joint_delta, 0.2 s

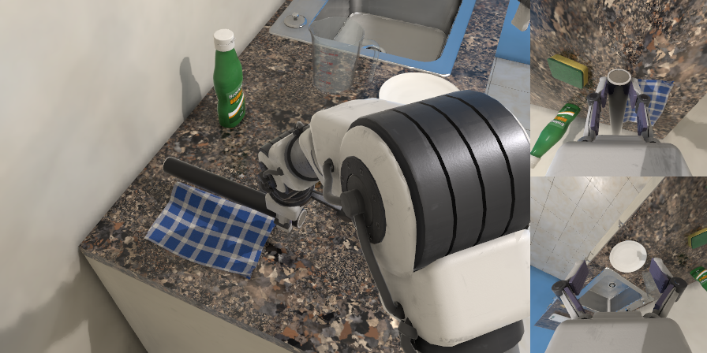R joints 132 0 36 0 -96 0, 680 -248 314, 0 0 -100, 0 100 0, 96. L joints 142 0 101 16 -26 30, 615 222 88, 27 -11 -96, -64 72 -26, 33. Torso joints 639. Camera 194 397 738, 61 -19 -77, -33 -94 -3

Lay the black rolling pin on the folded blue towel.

R501500502500500500500 L443455433297435731467
